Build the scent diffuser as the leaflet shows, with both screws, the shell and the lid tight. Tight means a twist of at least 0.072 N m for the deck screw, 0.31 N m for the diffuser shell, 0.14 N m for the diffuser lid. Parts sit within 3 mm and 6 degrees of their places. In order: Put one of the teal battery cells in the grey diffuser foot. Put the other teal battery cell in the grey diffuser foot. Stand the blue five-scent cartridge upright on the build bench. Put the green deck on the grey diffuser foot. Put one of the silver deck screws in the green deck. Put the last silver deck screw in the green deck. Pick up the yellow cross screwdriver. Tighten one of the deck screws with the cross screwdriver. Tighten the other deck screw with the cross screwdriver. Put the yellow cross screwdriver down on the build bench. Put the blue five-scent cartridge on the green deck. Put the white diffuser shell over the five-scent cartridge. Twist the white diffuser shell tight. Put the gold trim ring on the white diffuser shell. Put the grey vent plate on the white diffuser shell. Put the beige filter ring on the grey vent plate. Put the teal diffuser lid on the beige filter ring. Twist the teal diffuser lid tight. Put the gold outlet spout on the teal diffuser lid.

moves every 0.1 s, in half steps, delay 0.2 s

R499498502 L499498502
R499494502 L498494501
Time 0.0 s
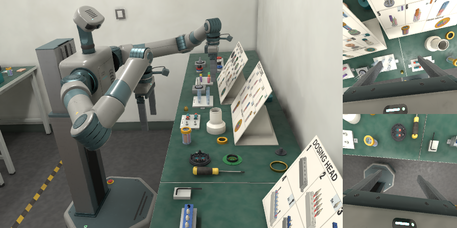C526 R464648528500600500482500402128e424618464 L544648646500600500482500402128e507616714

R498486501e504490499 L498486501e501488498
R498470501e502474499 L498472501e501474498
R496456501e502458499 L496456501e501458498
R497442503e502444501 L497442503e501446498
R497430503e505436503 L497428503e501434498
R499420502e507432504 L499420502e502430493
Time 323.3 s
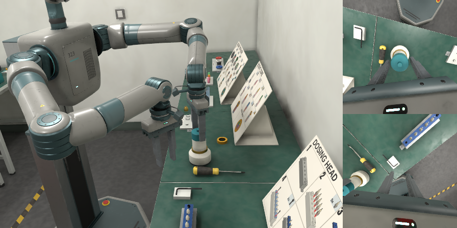C526 R481659472500600500418500442044e416594417 L513668528500600500464500593073e514577610

L499498503500356500500e500504494
L499500503500356500500e500504494
L498500501500356500500e499502492
L496498501500356500500
L496498501500358500500
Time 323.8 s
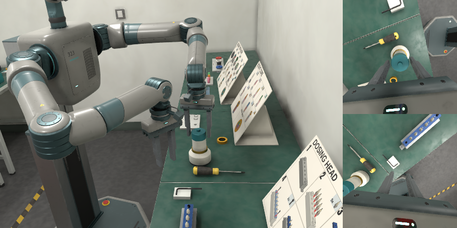C526 R481660472500600500418500442044e416594417 L513668528500600500402500521073e514576610

L497496503500358500500e500502500
L499498503500356500500e499502498
L501498502500356500500e499500498
L499500503500356500500e500502494
L499498503500356500500e500500494
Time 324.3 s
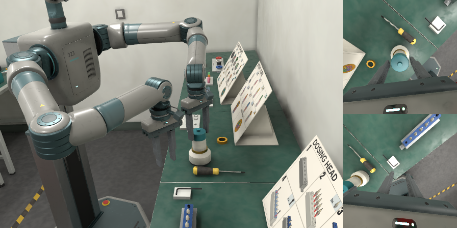C526 R481660472500600500418500442044e416594417 L513668528500600500429500429073e514576610

L499498503500356500500e500502494
L499500503500364500500e500504500
L499500503500400500500e499502498
Le500504500
hold
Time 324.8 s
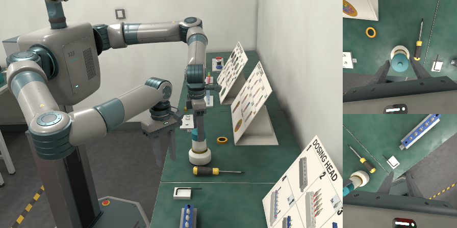C526 R481660472500600500418500442044e416594417 L513668528500600500520500402073e514576609

hold
hold
hold
hold
L498498501500500500460
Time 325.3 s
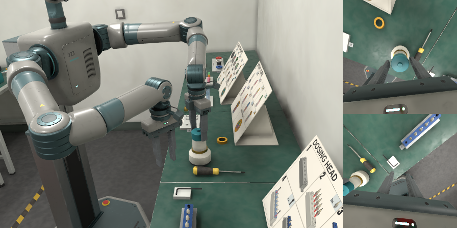C526 R481660472500600500418500442044e416594417 L513668528500600500544500410073e514576609

L498498501500500500460
L498498501500500500460
L498498501500500500490
L498498501498500501490
L498504501498500501490
L498508501500506500500
L498510501500542500500
L498512501498582501500
